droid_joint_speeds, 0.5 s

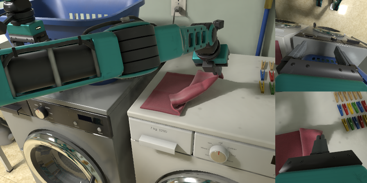R joints 90 45 -112 38 -80 37 -3, 689 -522 929, 62 -17 -77, -7 -98 16, 2. L joints 95 9 -83 91 95 -97 83, 408 -33 1025, 0 0 -100, 0 100 0, 94. Torso joints 195. Camera -37 -595 1296, 75 39 -53, 42 -91 -8

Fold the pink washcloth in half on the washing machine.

[-0.31, -0.10, 0.12, -0.34, 0.11, -0.27, -0.25, 1.00, 0.00, 0.00, 0.00, 0.00, 0.00, 0.00, 0.00, 0.00, 0.000]
